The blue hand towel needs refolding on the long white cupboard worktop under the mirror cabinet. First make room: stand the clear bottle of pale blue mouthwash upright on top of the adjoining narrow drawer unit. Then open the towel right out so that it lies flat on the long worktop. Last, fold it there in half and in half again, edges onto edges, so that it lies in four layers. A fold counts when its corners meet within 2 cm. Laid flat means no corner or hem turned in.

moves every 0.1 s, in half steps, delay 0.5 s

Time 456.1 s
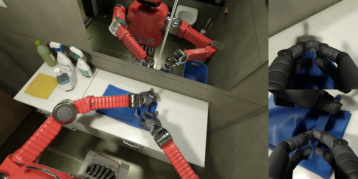C560 R532709321477569569597523510000t518495647i518505648m482507644r482491644e584682209 L544710354557571542560500420000t518504647i518495648m482491645r482509645e433652306

R503500496
hold
L499496498
hold
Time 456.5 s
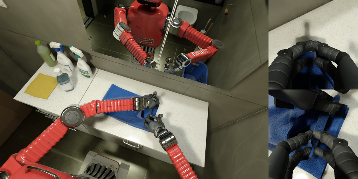C560 R538715320476569569597524510000t518495647i518505648m482507644r482491644e584682204 L550716352557571542560500420000t518504647i518495648m482491645r482509645e438660305

hold
hold
hold
R501496497i500461472
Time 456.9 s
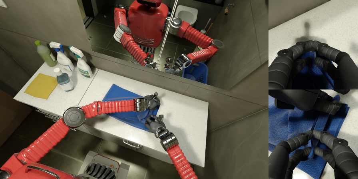C560 R539715319476569569597524510000t518495647i518505648m482507644r482491644e584683203 L551717352557571542560500420000t518504647i518495648m482491645r482509645e439663305

R504496498t500519488i500470480m500479488r500523488
R505496497t500507496i500488492m500490497r500511497
R505496497t500494500i500505498m500503502r500498502
R505496497t500497500i500504499m500501503r500500502
R505496497t500494500i500506500m500504502r500497501
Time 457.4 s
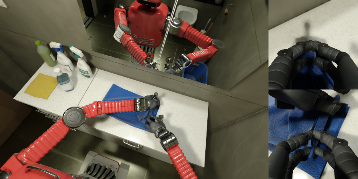C560 R539715319476569569597524510000t518495647i518505648m482507644r482491644e584683203 L551717352557571542560500420000t518504647i518495648m482491645r482509645e439663305

R505496497t500498500i500503500m500502501r500499500
R505496497t500495500i500505500m500504500r500496500
R504496498t500499500i500502500m500501500r500499500
R504496498t500496500i500505500m500504500r500496500
